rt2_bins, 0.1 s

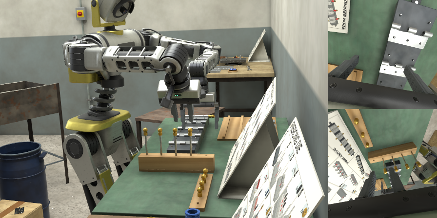R 511 -342 205, -16 51 -85, -96 -29 0, 33. L 404 8 82, 0 -1 -100, -96 -29 0, 110. Base. Camera 1067 -1470 511, -47 86 -22, 88 47 -5

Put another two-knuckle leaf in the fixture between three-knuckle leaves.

0 128 128 128 128 128 128 180 134 145 128 128 128 128 0 128 128 128
